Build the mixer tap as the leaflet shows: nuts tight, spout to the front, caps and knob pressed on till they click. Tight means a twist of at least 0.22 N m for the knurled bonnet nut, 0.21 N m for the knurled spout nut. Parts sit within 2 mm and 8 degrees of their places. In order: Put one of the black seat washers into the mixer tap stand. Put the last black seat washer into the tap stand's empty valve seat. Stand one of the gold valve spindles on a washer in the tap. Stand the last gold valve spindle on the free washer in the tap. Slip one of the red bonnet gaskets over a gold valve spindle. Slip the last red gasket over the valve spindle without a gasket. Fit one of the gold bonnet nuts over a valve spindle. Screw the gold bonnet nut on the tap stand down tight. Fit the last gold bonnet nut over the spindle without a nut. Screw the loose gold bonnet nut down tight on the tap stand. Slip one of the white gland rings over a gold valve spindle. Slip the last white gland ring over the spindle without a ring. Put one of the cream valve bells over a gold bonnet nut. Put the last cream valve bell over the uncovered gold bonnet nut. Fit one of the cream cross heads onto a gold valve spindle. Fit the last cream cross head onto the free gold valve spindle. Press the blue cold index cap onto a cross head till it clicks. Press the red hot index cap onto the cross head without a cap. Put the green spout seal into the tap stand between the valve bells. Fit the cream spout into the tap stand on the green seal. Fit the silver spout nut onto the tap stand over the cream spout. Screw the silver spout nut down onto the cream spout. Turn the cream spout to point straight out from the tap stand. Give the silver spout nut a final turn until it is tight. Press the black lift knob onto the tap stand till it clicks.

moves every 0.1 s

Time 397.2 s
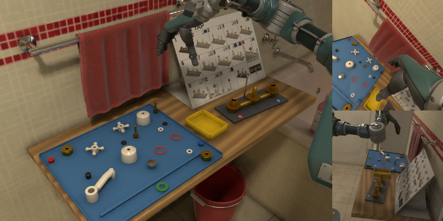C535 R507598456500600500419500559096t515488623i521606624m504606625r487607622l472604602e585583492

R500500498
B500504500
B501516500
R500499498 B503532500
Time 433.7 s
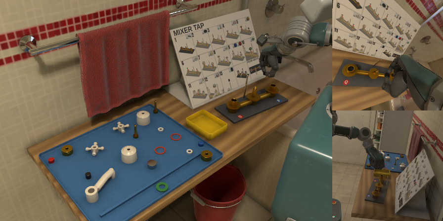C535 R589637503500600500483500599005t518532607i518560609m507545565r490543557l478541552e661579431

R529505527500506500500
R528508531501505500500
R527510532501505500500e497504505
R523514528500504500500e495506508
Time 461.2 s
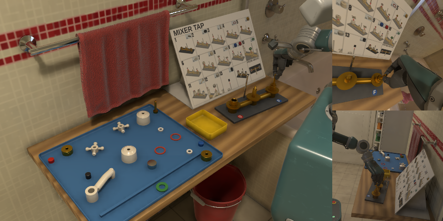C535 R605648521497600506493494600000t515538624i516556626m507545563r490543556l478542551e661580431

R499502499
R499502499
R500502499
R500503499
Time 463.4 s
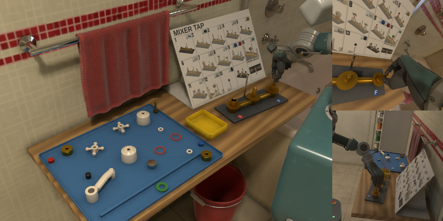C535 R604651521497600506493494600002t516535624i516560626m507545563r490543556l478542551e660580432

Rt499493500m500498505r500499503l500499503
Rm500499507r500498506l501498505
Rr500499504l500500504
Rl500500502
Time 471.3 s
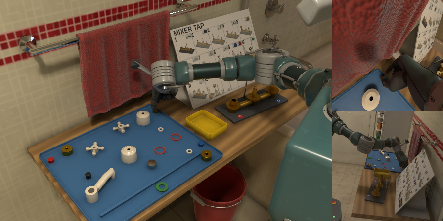C535 R491662494472595513540500591010t515529624i515565626m506544574r490540566l479539559e578610464

hold
Rt500504500i500495500
hold
Ri501494500
Rt500503500i501494500
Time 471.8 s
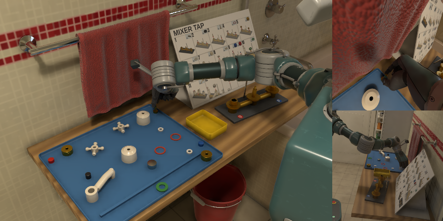C535 R491662494472595513541500591004t515533624i516559626m506544574r490540566l479539559e578610464

Rt500503500i501494500
Ri501494500
Rt500503500i501494499
Rt500501500i500497499
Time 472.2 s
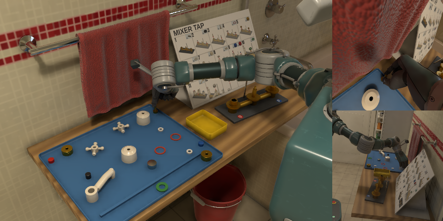C535 R491662494472595513541500591000t515534624i517554626m506544574r490540566l479539559e578610464

Rt501506498i501494497m500500499r500500499l500500499
Rt501509497i501492497m500500497r500500497l501500497
hold
Ri501491497m500500497r500500497l501501497
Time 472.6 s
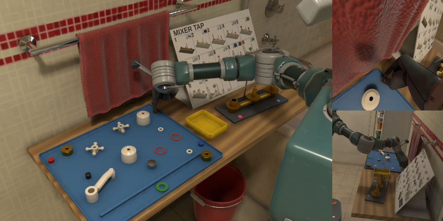C535 R491662494472595513541500591000t515536624i516554626m506544571r490540563l479539557e578610464

Rm500500497r500500497l501501497
Rm500500497
Rm500500497r500500497l500500498
hold
Rm500500497r500501497l500500498
hold
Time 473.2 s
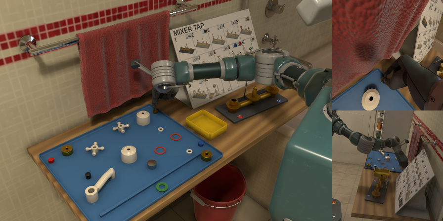C535 R491662494472595513541500591000t515536624i516554626m506544566r490540558l479540553e578610464

hold
Rm500500497r500501498l500501499
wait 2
Rm500501499r500502499l500501499
hold
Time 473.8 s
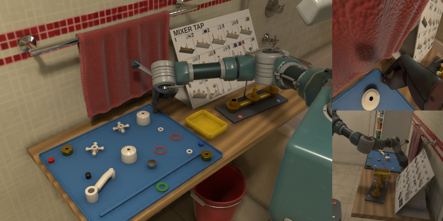C535 R491662494472595513541500591000t515536624i516554626m507545563r490543556l478542551e578610464

hold
R500498498
R500496498
R500493498
R501491498
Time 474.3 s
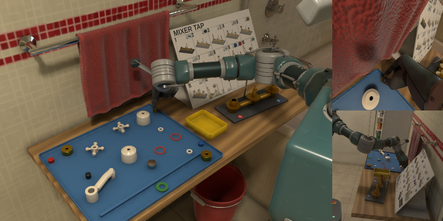C535 R491660494472595513541500591000t515536624i516554626m507545563r490543556l478542551e578610464

R502490497
R504490496
R505490495
R505491494
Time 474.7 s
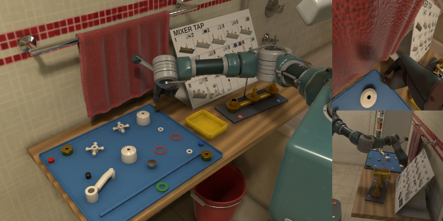C535 R493657493472595513541500591000t515536624i516554626m507545563r490543556l478542551e579608464

R504492495
R504493496
R503495497
R502497498
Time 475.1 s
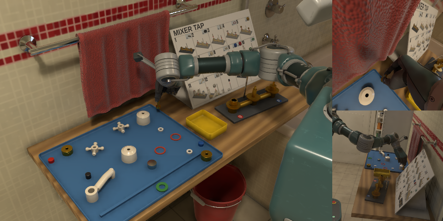C535 R494655492472595513541500591000t515536624i516554626m507545563r490543556l478542551e581608465

hold
hold
R500499498
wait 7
R503497497
R507494495
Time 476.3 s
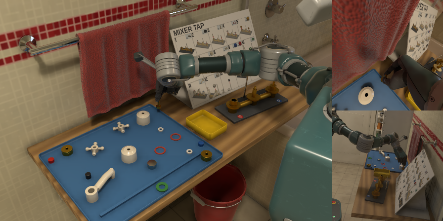C535 R495654491472595513541500591000t515536624i516554626m507545563r490543556l478542551e581607465

R513490491
R519487488
R525484486
R529482485500499500500
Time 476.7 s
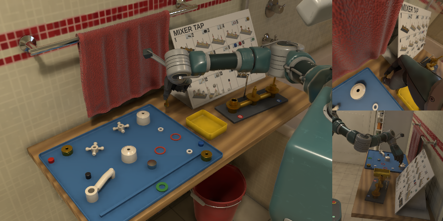C535 R503649487471595513540500591000t515536624i516554626m507545563r490543556l478542551e588605466

R532483488500497500500
R533485492500495500500
R533489497500492500500
R533492501500490500500
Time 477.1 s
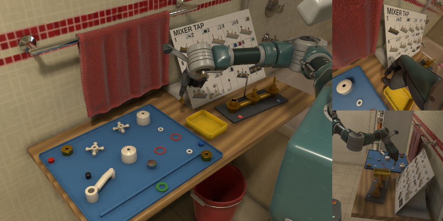C535 R516644484470595511532500595000t515536624i516554625m507545563r490543556l478542551e602601466

R533494504500489499500
R533495505500489500500
R533496506500489500500
R534496506500489500500
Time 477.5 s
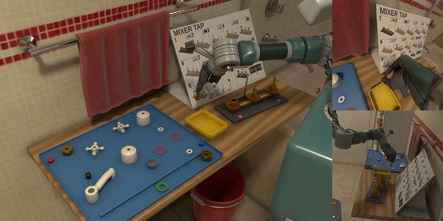C535 R530642487469595506517500598000t515536624i516554625m507545563r490543556l478542551e621596462

R534494506500489500500
R534494506500488500500
R534494506500488501500
R534495506500489501500
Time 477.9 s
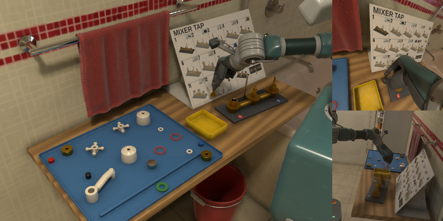C535 R544640490468595501501500600000t515536624i516554625m507545563r490543556l478542551e639589453

R533495506500489500500
R532496506500489500500e532486472
R530501507501491500500
R527507507501493501500
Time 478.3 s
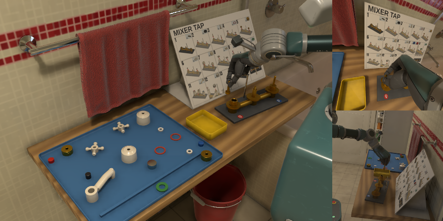C535 R556640493468595497487499599000t515536624i516554625m507545563r490543556l478542551e652583442

R521514506500496500500
R515517505
R509515503
R506510502500500500500
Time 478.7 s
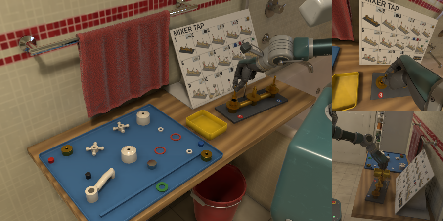C535 R562646495468595496485499599000t515536624i516554625m507545563r490543556l478542551e655581439

R503504500
R501501499
hold
hold
R500499499
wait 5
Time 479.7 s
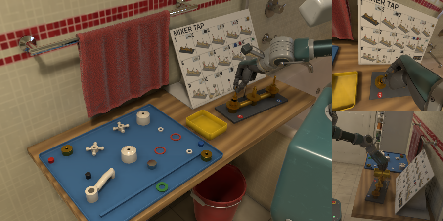C535 R563647495468595496485499599000t515536624i516554625m507545563r490543556l478542551e655580438

R499500499
R499501499
R498502499
R499502498
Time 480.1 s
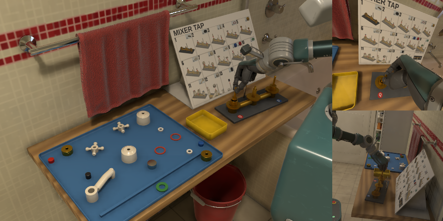C535 R562647495468595496485499599000t515536624i516554625m507545563r490543556l478542551e655581439

R499501498
hold
hold
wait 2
Rt501509497i502492497
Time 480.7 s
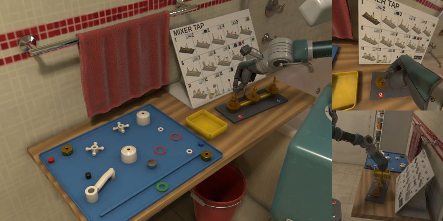C535 R562648495468595496485499599000t515536624i516554625m507545563r490543556l478542551e655581439

hold
hold
R500500499
R500501499
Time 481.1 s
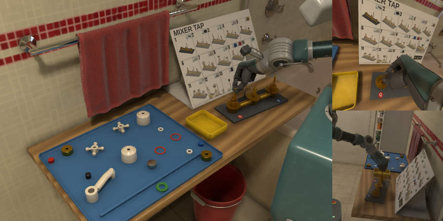C535 R562648495468595496485499599000t515536624i517554626m507545563r490543556l478542551e655581439

R500502499
R500502499
R500502498
R500502498
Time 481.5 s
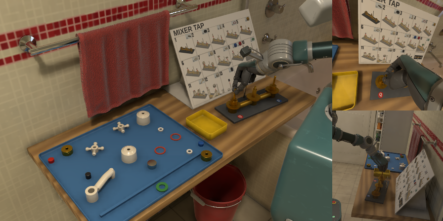C535 R562649495468595496485499599000t515536624i517554626m507545563r490543556l478542551e655581439

R500503498
R500503499
R499503499
R499502499
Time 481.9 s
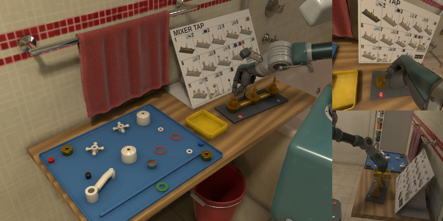C535 R562650495468595496485499599000t515536624i517554626m507545563r490543556l478542551e654581440

hold
R500500498
hold
hold
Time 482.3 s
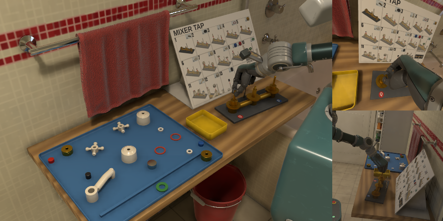C535 R562651495468595496485499599000t515536624i517554626m507545563r490543556l478542551e654581440

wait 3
R499500499
Rt502508498i500492497
hold
hold
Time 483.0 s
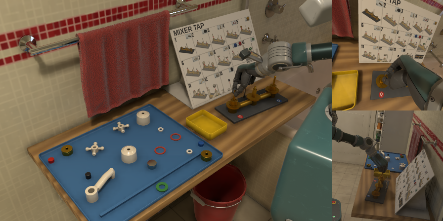C535 R562651495468595496485499599000t516536624i516554625m507545563r490543556l478542551e654581440

hold
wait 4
Rt501505499i501495499
Rt500501500i500499500
Rt500499500i500501500
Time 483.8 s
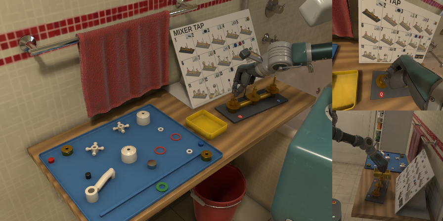C535 R562650495468595496485499599000t515535624i516555626m507545563r490543556l478542551e654581440

R500501499t500498500i500501500
Rt500498500i500502500
Rt500498500i499503500
Rt500494500i499509499m500499503r500498502l500499502
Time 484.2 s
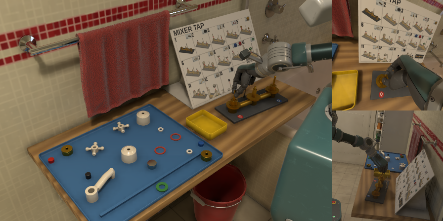C535 R562651495468595496485499599003t515533624i516557626m507545563r490543556l478542551e654581440

Rt500495500m500499504r500499504l500499503
Rt500497500m500499508r500497505l501498506
Rm500500505r500499506l500500504
Rm500500504l500500502
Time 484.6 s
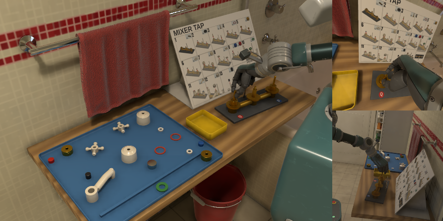C535 R562651495468595496485499599011t515529624i515565625m507544570r490540562l478540556e654581440

Rm500500502r500500504l500500502
Rm500500502
Rm500500502r500500502
Rm499500502l500500502
R500498499m499500502
R500495499l501499502
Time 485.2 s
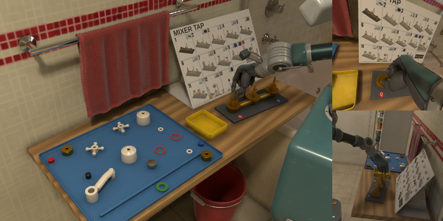C535 R562651495468595496485499599011t515529624i515565625m506544573r490540566l478540559e654581440

R500490499m500500501
R499484498
R497480496500499499500
R492481493501498496500
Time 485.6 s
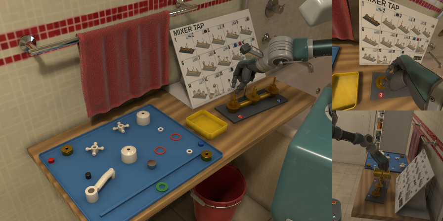C535 R561645494468595496484499599011t515529624i515565625m506543574r490540566l479539560e655580439

R486485489502498493500
R479490485502497491500
R475493484502496490500
R474495483502496490500
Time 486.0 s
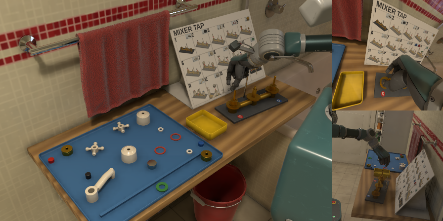C535 R555641490480598497480499598011t515529624i515565625m506543574r490540566l479539560e650583445

R475495483502496489500
R475494483502496489500
R476494484502496490500
R480495486502497492500
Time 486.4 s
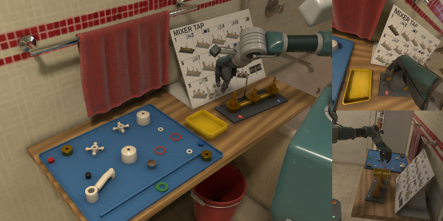C535 R545639483494600499475499597011t515529624i515565625m506543574r490540566l479539560e638590454

R486496489501498494500
R493497493501499497500
hold
hold
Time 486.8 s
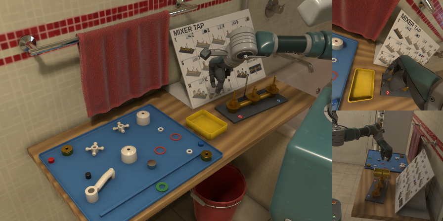C535 R541638481500600500473500596011t515529624i515565625m506543574r490540566l479539560e632592457

R501500499
hold
hold
Rt499497501i499504502
Rt500487502i499516503
